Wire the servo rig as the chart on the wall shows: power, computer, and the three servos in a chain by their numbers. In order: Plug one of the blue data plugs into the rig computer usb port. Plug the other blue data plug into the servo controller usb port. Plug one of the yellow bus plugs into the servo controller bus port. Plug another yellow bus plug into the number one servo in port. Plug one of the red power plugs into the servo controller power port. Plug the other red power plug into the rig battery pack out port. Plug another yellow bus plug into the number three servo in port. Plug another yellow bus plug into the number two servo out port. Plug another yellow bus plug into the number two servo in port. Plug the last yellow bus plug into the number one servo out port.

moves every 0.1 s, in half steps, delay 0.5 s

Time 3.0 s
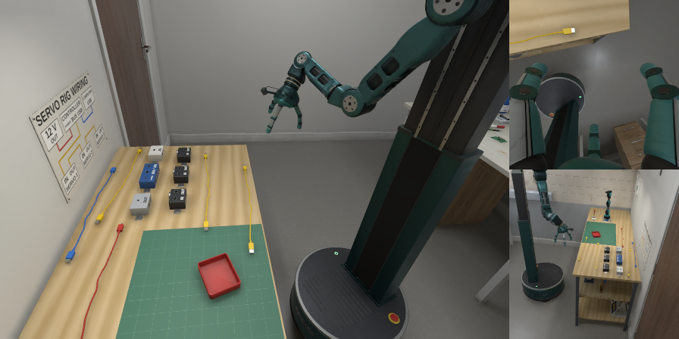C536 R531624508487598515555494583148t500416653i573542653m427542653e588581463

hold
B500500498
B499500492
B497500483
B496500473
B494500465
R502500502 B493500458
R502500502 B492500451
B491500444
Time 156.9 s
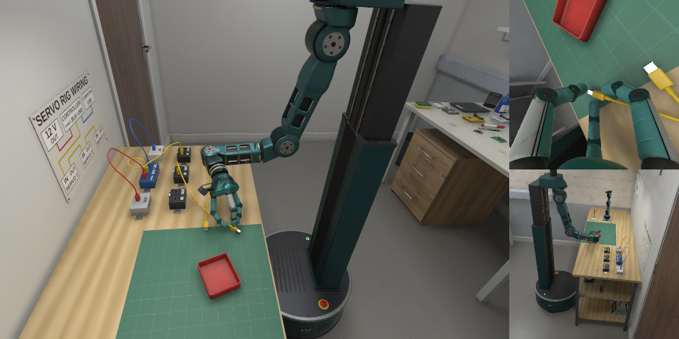C536 R491668407528577442467564569028t500478652i519511653m481511653e533621462

Rt500502500i498499500m503498500
Rt500508500i493496500m507496500
Rt500504499i496498498m504498498
Rt500513494i482490490m517490490
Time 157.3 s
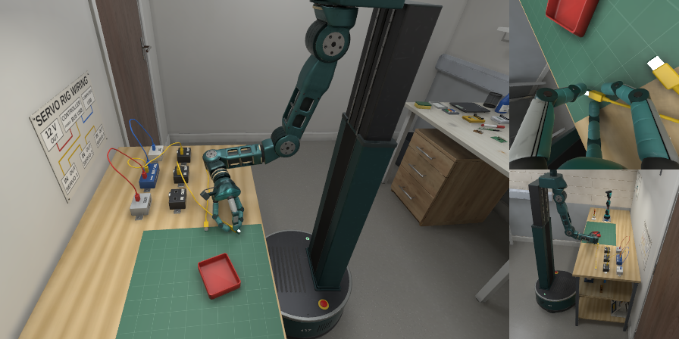C536 R491672407527576442467564569028t500478652i519511653m481511653e533621462

Rt500523487i470483478m530483478
Rt500529481i464479468m536479468
Rt500519487m535480468
Rt500515490i465480468m536480467
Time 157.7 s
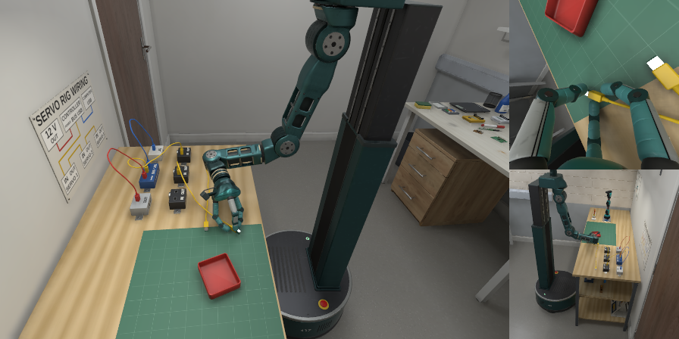C536 R491672407527577442467564569022t500481652i517510653m484510653e532621462

Rt500513491m536480466
Ri465481468m536480466
Ri465481468m536480466
Ri464481468m536481466
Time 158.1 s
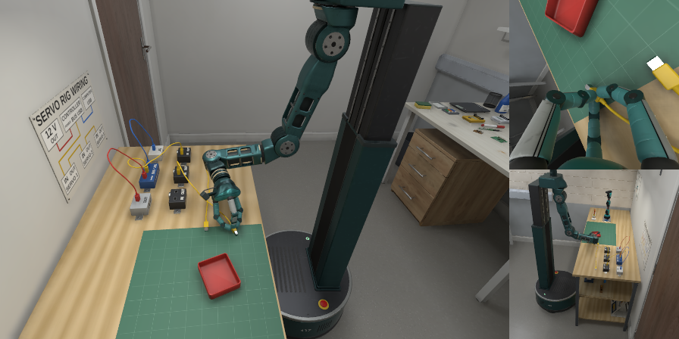C536 R491672407527576442467564569003t500496646i511506650m489506650e532621462

Rt500512492i464481467m537481465
R500500500i464481467m537481465
R500490500i464482467m537481465
R498480500502500500500i464482467m537481465
R492474503511502506500t500512493i463482467m537481465
R483472510520502513500i463482467m538482465
R469470518526504516500t500511493i463483466m538482464
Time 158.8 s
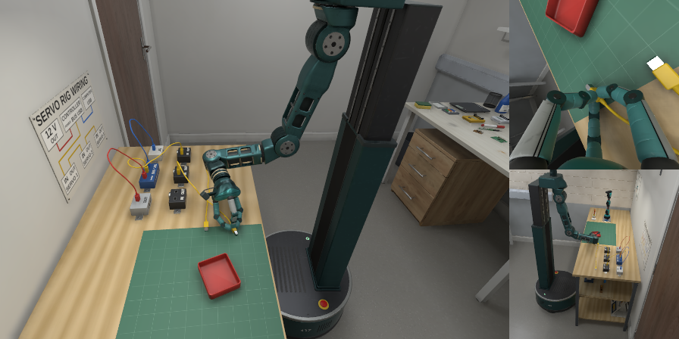C536 R491672407527576442467564569002t500497645i511506650m489506650e532621462

R459470523530506516500i463483466m538482464
R448470527530508518500i463483466m538482464
R443472531530508518500i463483466m538482464
R441472532530508516500t500510493i462483465m538482463
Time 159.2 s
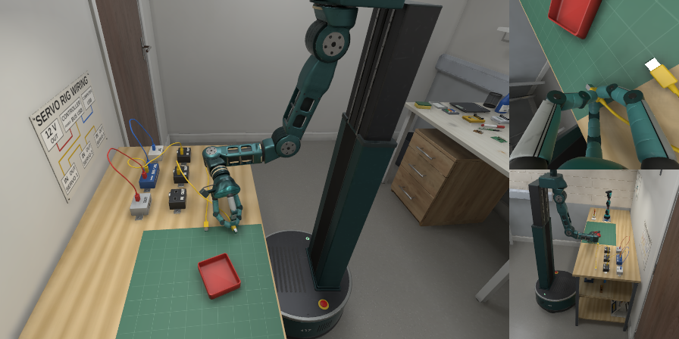C536 R490669408526579444466561572002t500497645i511506650m489506650e534621462

R439472534530510516500t500510494i462483465m539482463
R437474536530510516500i462483465m539482463
R435474535530510514500t500509494i462483465m539482462
R435474535530510514500i462483465m539482462
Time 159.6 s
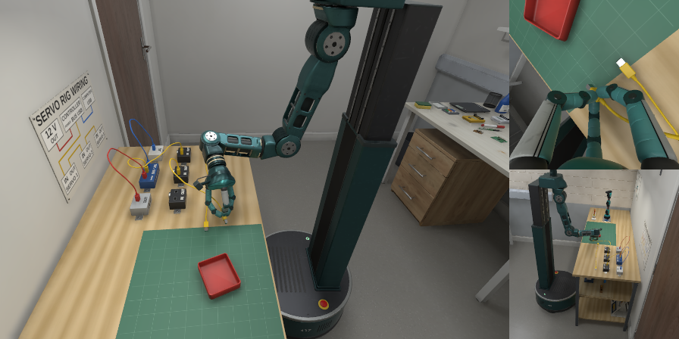C536 R482663413513591462463540584002t500497645i511506650m489506650e533621461

R435476533532510515500t500509495i462483465m539482462
R437480534533510513500t500508495i461483464m539482461
R439480534533512511500i461483464m540482461
R441484532533512511500t500508496i461484464m540483461
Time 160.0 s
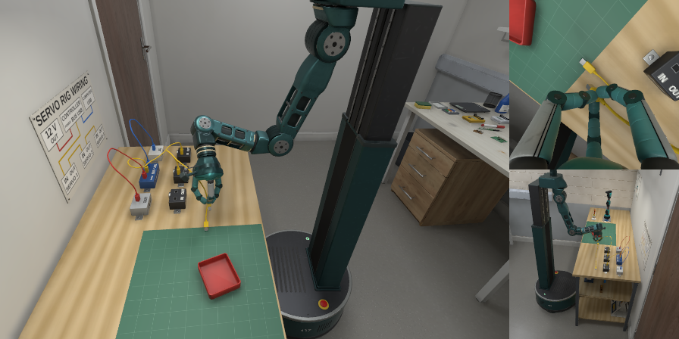C536 R468657421500599483466516593002t500497645i511506650m489506650e525618459

R444488529533512511500i461484463m540483460
R450494525533510509500t500507496i461484463m540483460
R459500521533510507500i461484463m540483460
R470512512534510505500i461484463m540483460
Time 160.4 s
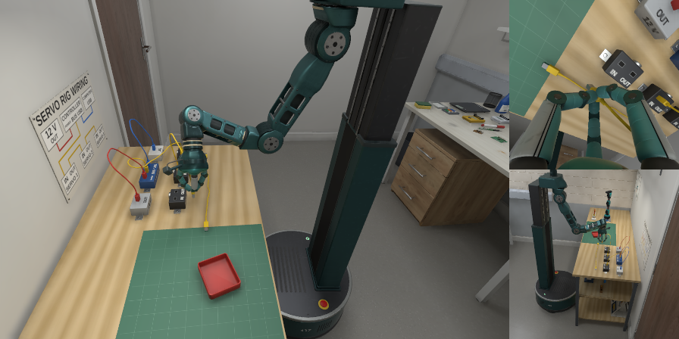C536 R454652430490599507473491596002t500497645i511506650m489506650e516614456

R481522505534510505500t500506497i460484463m540483460
R492526503530508504500i460484462m540483460
R498526500526504504500i460484462m540483460
R500522498520502503500i460484463m540483460
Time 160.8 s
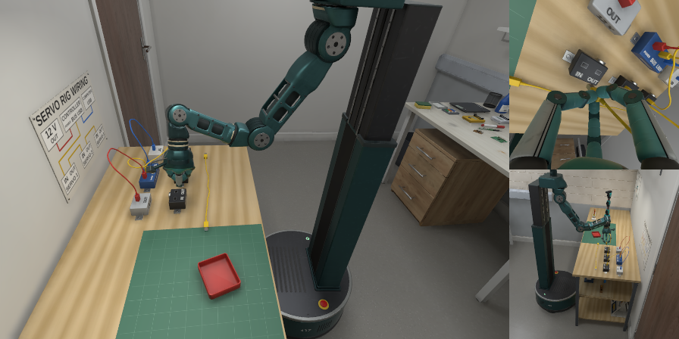C536 R442649437486594532483466592002t500497646i511506650m489506650e508609452

R500516498516502502500t500505498i460484463m540483460
R500508500i460484463m541483460
Ri460484462m541483460
Rt500505498i460485463m540484460
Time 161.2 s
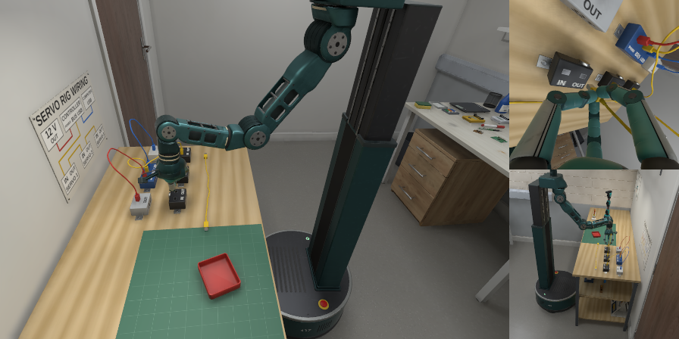C536 R437653440487583555490444582002t500497646i511506650m489506650e504605446

R500500500t500504498i460485463m540484460
Ri460485462m541484459
Ri460485462m541484459
Ri460485463m541484460
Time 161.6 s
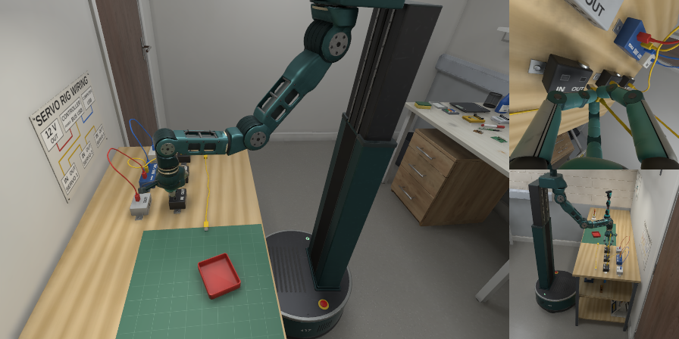C536 R437656440487575565492434575003t500496646i511506650m489506650e503604443

Rt500503499i460485463m540484460
Ri460485463m541484460
Ri460485462m541484459
Rt500502499i460486463m541484459
Ri460486463m541484460
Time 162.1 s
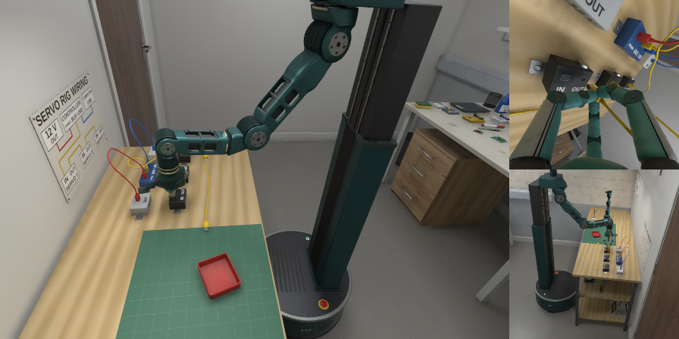C536 R437656440487575564492435575003t500496646i511506650m489506650e504604443

R500504500496504499500t500502500i460486463m541485460
R500508500492506499500i460486463m541485460
R498508502492504499500t500501500i460486463m541485459
R498510502492504499500i460486463m541485459
R500512500t500501500i460486462m541485459
R500512500i460486463m541485459
R500512500i460487464m541485460
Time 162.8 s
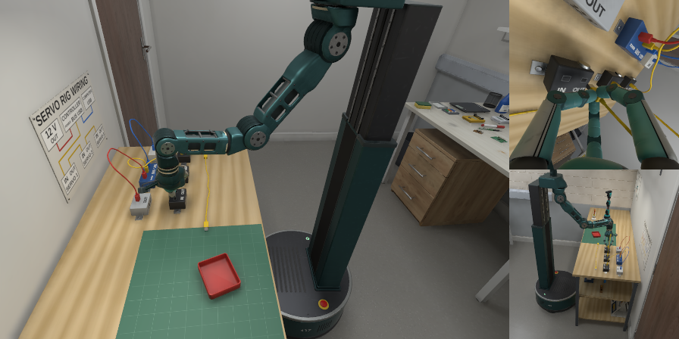C536 R437657440488577563493436577003t500496646i511506650m489506650e503604443

R500512500t500500501i460487464m541485460
R500512500i460487463m541485459
R500512500i459487463m541485460
R500514500i459487463m541486460
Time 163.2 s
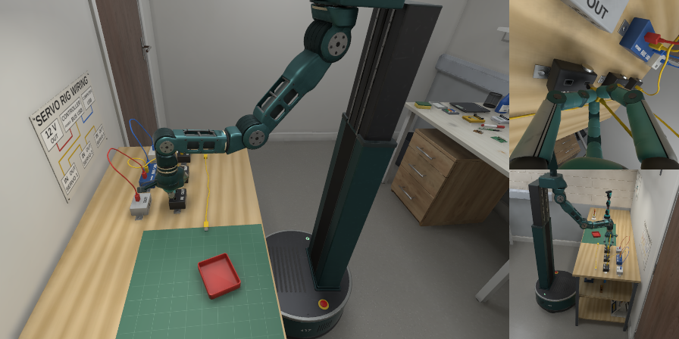C536 R437659440490579560495439579003t500496646i511506650m489506650e503604444

R500514500498500498500i460487464m541486460
Ri460487463m541486460
Ri459487463m541486460
Ri460487463m541486460
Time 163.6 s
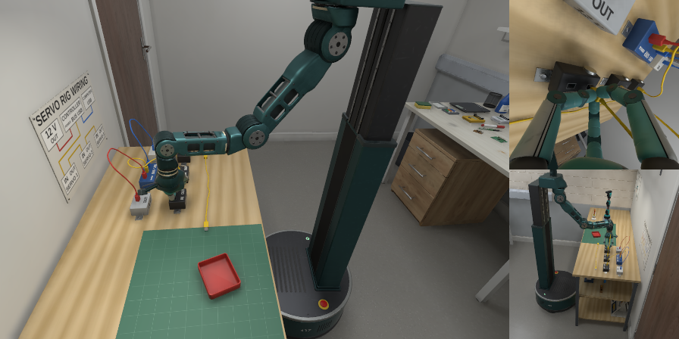C536 R437661440490579560495439579003t500495647i511506650m489506650e503604444

Ri460488464m541486460
Ri460487464m541486460
R502514500i460487463m541486460
R504520501i460487463m541486460
R504524501i460488464m541486460
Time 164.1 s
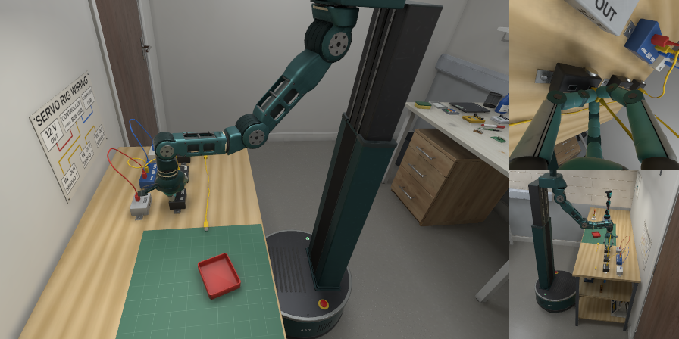C536 R437662440490580560495440580003t500496647i511506650m489506650e502603444

R504528501i460488464m541486460
R504530499i460488464m541486460
R504530499t500517486i466481470m534480469
R504530499
Rt500516487
Rt500513490
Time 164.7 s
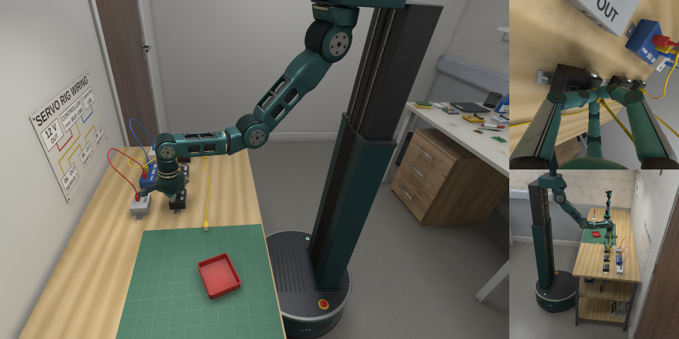C536 R437663440490579560495440580003t500496647i511506649m489506650e502603444

hold
Rt500509494i473485480m528484479
R502514502t500503498i490494494m511494494
R500506502t500499500i500500501m500500501
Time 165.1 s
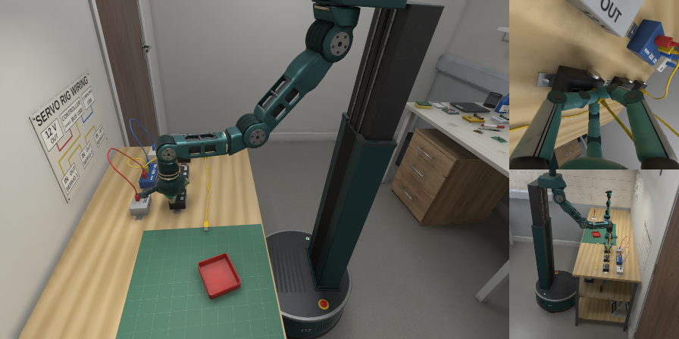C536 R437665440489579560496439579001t500499644i511506649m489506650e502603443

R500504502t500499500i501500500m499500500
Rt500498500i501501500m499500500
R500500502t500497500i501501499m499500499
R500494500t500496500i502501499m499501499
R501490494m498501499
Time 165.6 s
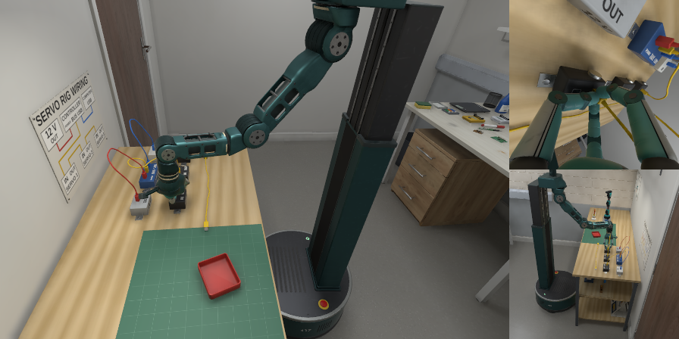C536 R437665440490579560495440580001t500500643i511506649m489507650e502603444

R502488488
R505486480t500499501
R506484471t500492506i502501502m498501502
R507484461t500488507i503502502m497502502
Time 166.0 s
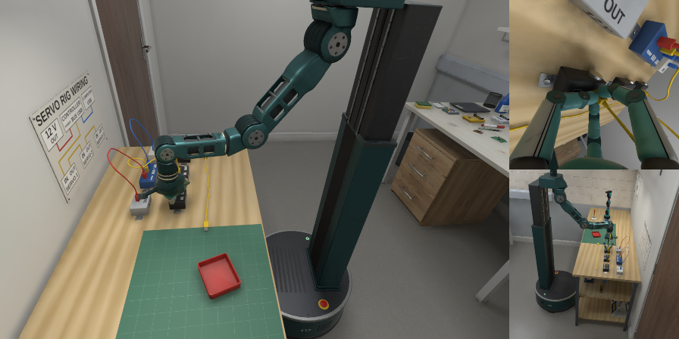C536 R437665439491580560495440580006t500498643i513508650m486508651e502603444

R509484451t500487507i504502503
R510480443t500491504m498501501
R512478441496500499500t500495502i502501501
R518488460470498496500t500497501
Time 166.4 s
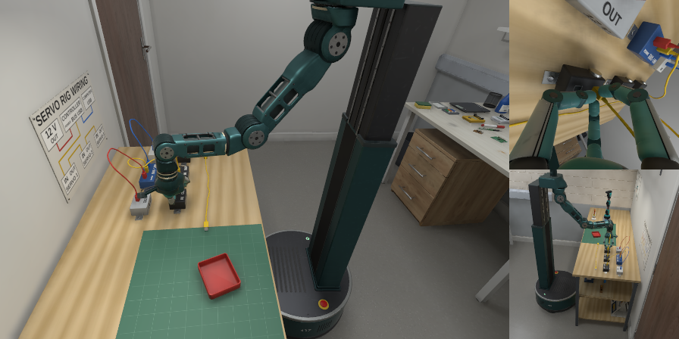C536 R437662437491580559494440580010t500495643i514508649m485509650e502603443

R527500481443498490500
R539510495429496488500
R549516497423494489500
R555522493423496489500
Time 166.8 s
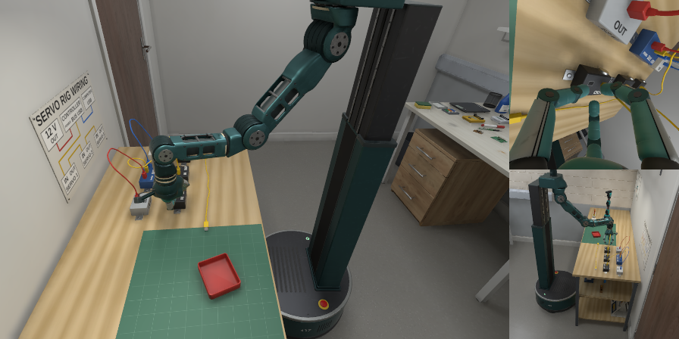C536 R439659427491580560495440580024t500481651i518510652m482510652e502600437

R558522490425496490500
R558524488425498490500
R556524489427500488500
R550524491431502487500
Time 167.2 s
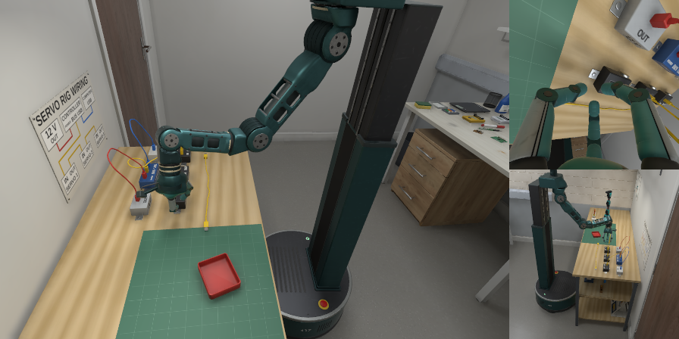C536 R444658420494596529491471595027t500478652i519511652m481511652e507607445

R539522493439502488500
R523518495453504490500
R510512497469504494500
R502506498484502498500
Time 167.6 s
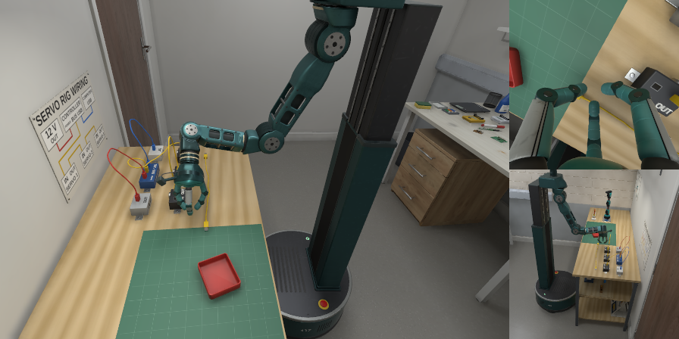C536 R457663416500596473487527595027t500478652i519511652m481511652e520616459

hold
hold
R502500500500500498500
hold
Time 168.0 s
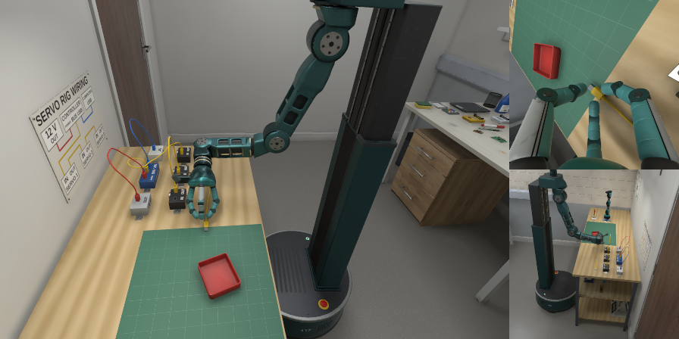C536 R466666413506575434493566574027t500478652i519511652m481511652e524618464

hold
hold
hold
hold
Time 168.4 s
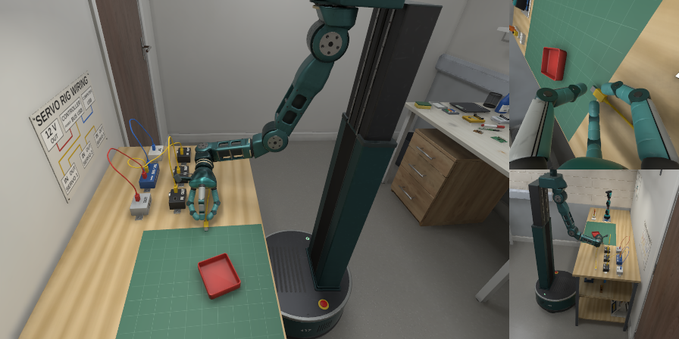C536 R466667412506570429494572569027t500478652i519511652m481511652e524618465

R506512497500490502500
R513524492500480502500
R509526493
R502526498500494500500
R502518500
R500510500
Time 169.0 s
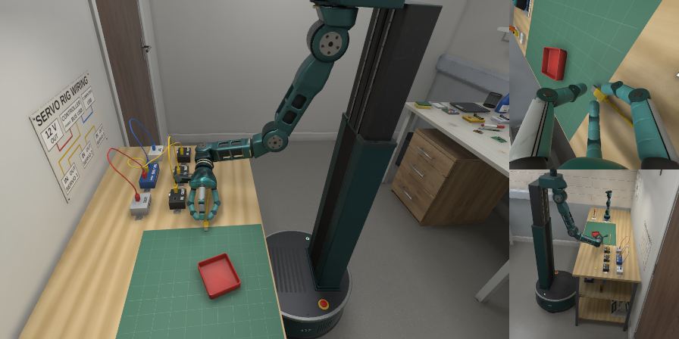C536 R466667412507570429494572569027t500478652i519511652m481511652e524618465

Ri502501501m498501501
Rt500502500i500500501m500500501
Rt500505500i498499501m502499501
Ri497499501m502499501
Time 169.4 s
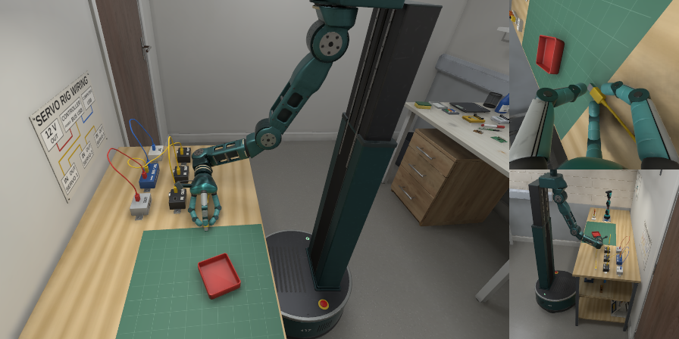C536 R468672411513569429487572568026t500478652i518510652m482510652e517615464

Rt500505500i497498501m503498501
Ri501500500m499501500
Rt500507496i491495495m509495495
Rt500516491i478488486m522488486
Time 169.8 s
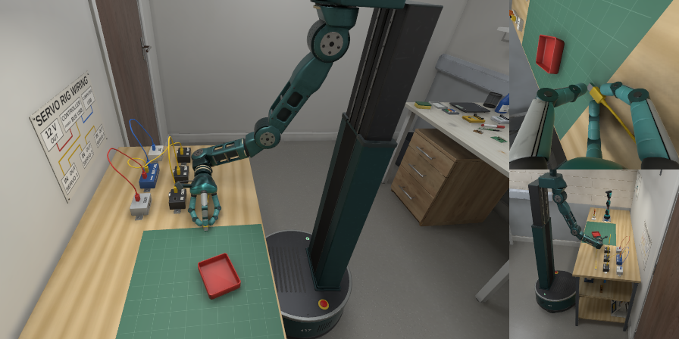C536 R468673411513569429487572568024t500479652i517510652m483510652e516615464

Rt500524484i468482475m532482475
Rt500522485i465480470m535480470
Rt500510493i467481472m533481472
Ri466480470m534480470
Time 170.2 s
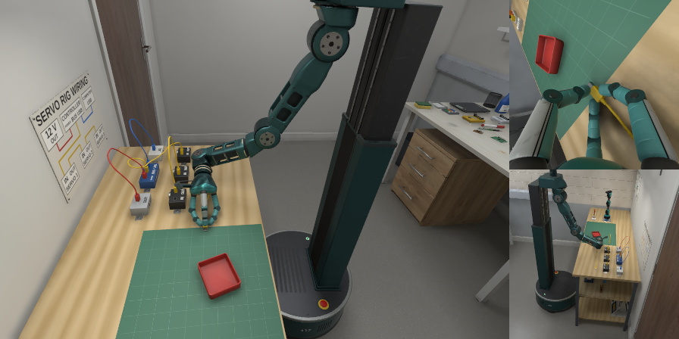C536 R468673411513569429487572568017t500485652i515509652m485509652e516615464

Ri465480468m535480468
Ri464480468
Rm536480468
Rm536480468
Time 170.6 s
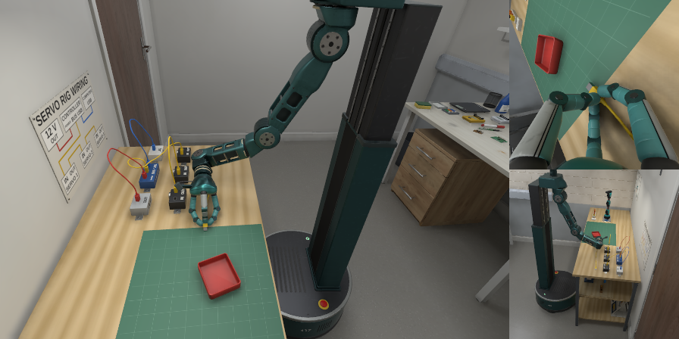C536 R468673411513569429487572568005t500502642i513508651m487507650e516615464

Rm536480468
R502504500m536480468
R502502500i464480467m536480467
R502492500i464480467m536480467
R502482500502500502500t500506496i464480467m536481467
R498474502508494513500i463480467m536481467
R493472505515488526500i463481467m536481467
R489472509520484533500t500505497i463481467m537481467
R482472514521484535500i463481467m537481467
R477472517523486537500i463481467m537481467
R475474521523488536500i463481466m537481466
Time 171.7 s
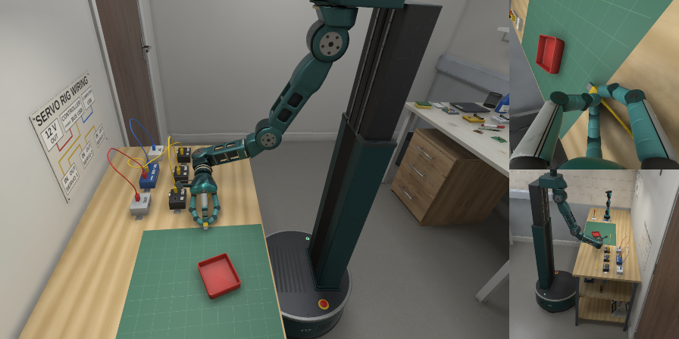C536 R468671411513570430487572569005t500503641i513507650m487507650e518616464

R475472523523488536500i463481466m537481466
R473472523526488534500i463481466m537481466
R470474524528488534500i463481466m537481466
R468474524528490534500i463481466m537482466
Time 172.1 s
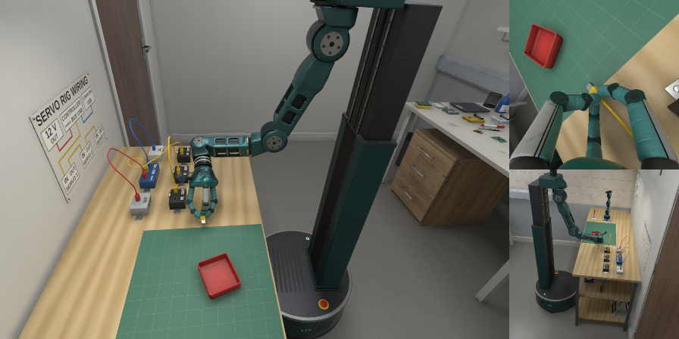C536 R465666414502581441465556575005t500503642i513507651m487507650e523617463

R468474524528490532500t500504498i462482466m537482466
R470476524528490532500i462482466m537482466
R470476524528488532500i462482466m538482466
R473478523530488530500i462482466m538482466
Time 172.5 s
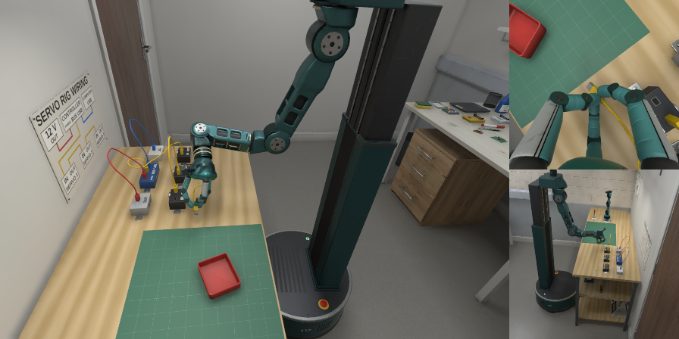C536 R459660419484589456446529579005t500503642i513507650m487507650e525618462

R473480521530488528500i462482466m538482466
R477484519531488526500i462482465m538482465
R482490516531486524500i462482465m538482465
R486494512531482522500i462482465m538482465
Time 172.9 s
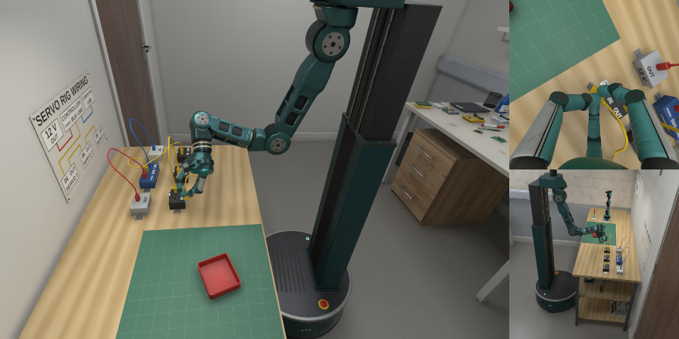C536 R452654425465590474436498577005t500503642i513507651m487507650e525618461

R491500507532478520500t500503499i462482465m538482465
R495508503530474518500i462482465m538482465
R498514502530468514500i461482465m538482465
R498516502529466512500i461482464m538482464
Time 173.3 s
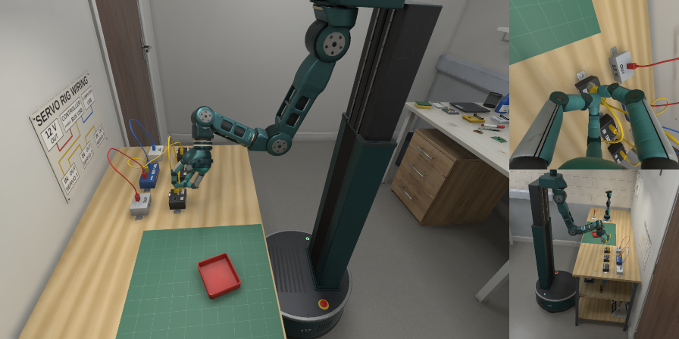C536 R446650430448584489433467567005t500503642i513507651m487507650e525618459

R495518503527464508500i461482464m539482464
R494520503525462506500t500502499i461482464m539482464
R491518505524464503500t500502500i461482464m539482464
R491516507520468501500i461482464m539482464
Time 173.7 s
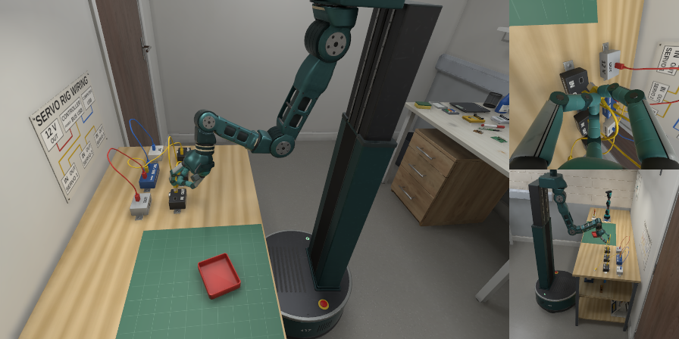C536 R443650432436577498431443545005t500502642i513507651m487507650e528619457

R493510505514476500500i461482464m539482464
R495508503510482499500i461482464m539482464
R498504502506490501500t500511492i464479468m536479468
R500502500
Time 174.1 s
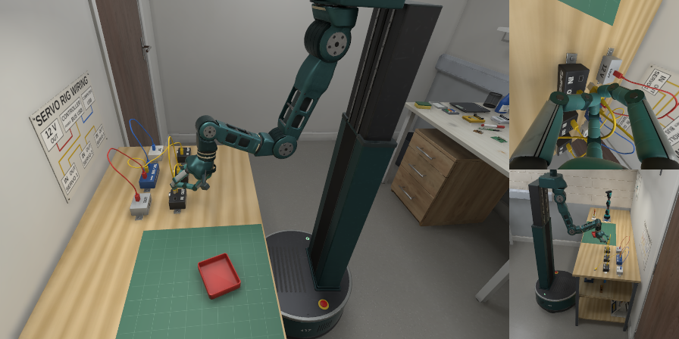C536 R442654433432573496427433512005t500502642i513507651m487507650e529619457

hold
hold
hold
hold
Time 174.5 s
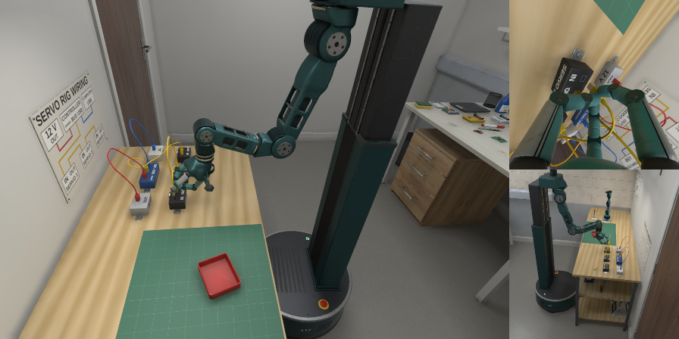C536 R441656434433574491427432490005t500502642i513507651m487507650e527619456

hold
hold
R502506500503502496500
R504512501
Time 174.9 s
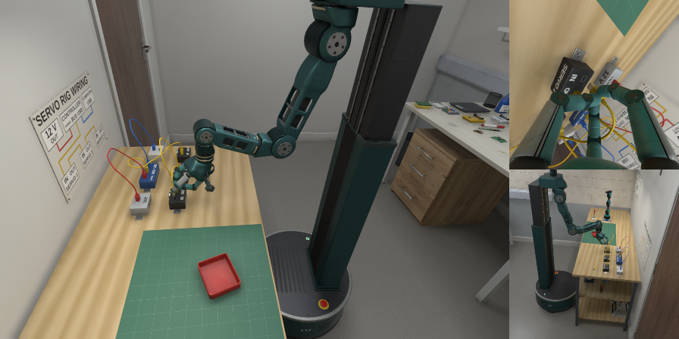C536 R441657434433573490428432488005t500503642i513507651m487507651e528619456

R502514498503502496500
R502516498
R500514500500500500500
R500512500
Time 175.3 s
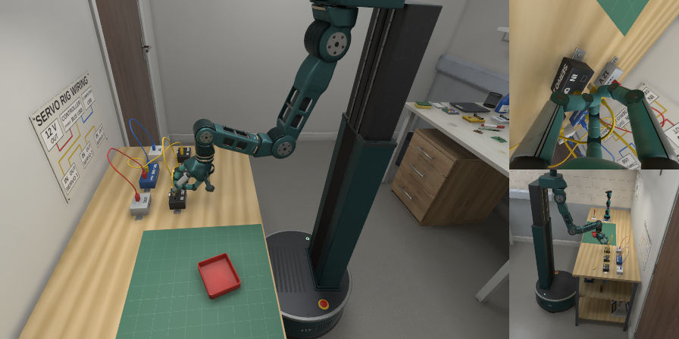C536 R441657434433574491427432488005t500503642i513507651m487507651e528619456

R500512500
R500512500
R502512500
R502512500
